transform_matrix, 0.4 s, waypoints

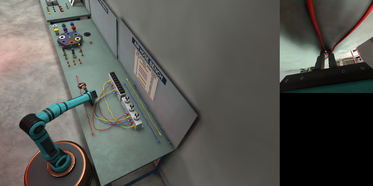R 539 307 17, -9 66 -74, -99 -13 0, 13. Base. Camera 204 -811 1450, 45 45 -77, 78 -62 9
matrix: 0.095 -0.991 -0.091 0.539 -0.736 -0.132 0.664 0.307 -0.670 0.004 -0.742 0.017; gripper: 0.013
base: 0.000 0.000 0.000

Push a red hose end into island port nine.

matrix: 0.100 -0.990 -0.094 0.543 -0.735 -0.138 0.664 0.304 -0.670 0.003 -0.742 0.037; gripper: 0.000
base: 0.000 -0.001 0.000
